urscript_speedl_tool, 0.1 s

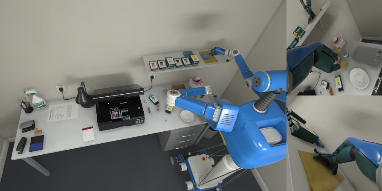R 729 1105 1417, -51 79 33, -66 -61 44, 0, tips 15 39 126, 16 54 126, 6 45 65. L 599 1253 1006, 0 100 0, -23 0 -97, 14, tips 15 -32 124, 21 -61 125, 4 -62 125. Base. Camera 2387, 4 79 62, 100 -5 0

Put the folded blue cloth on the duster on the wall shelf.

speedl(in_tool([-0.018, -0.071, 0.003, 0.03, 0.03, -0.04]), a=5) # right
rq_move(255) # right
set_thumb([0.000, 0.000, 0.000]) # right
set_index([0.000, 0.000, 0.000]) # right
set_middle([0.000, 0.000, 0.000]) # right
speedl(in_tool([0.000, 0.000, 0.000, 0.00, 0.00, 0.00]), a=5) # left
rq_move(217) # left
set_thumb([0.000, 0.000, 0.000]) # left
set_index([0.000, 0.000, 0.000]) # left
set_middle([0.000, 0.000, 0.000]) # left
set_base([0.000, 0.000, 0.00])
